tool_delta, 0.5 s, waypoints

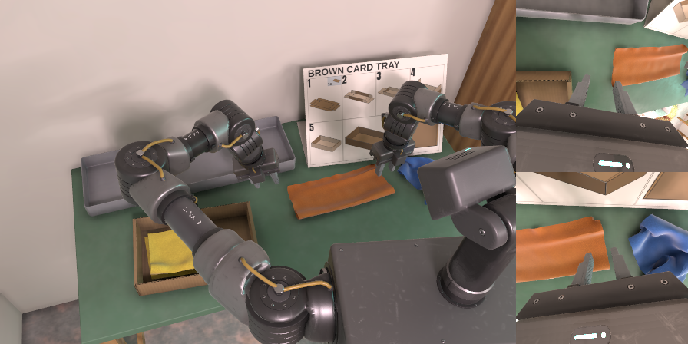R 345 1149 890, -2 100 5, 93 0 38, 33. L 0 1076 797, 26 95 14, 96 -27 4, 42. Base. Camera 1203, -2 79 61, 100 2 0

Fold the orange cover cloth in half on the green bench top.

R498500503499500514501 L495494497499500486497
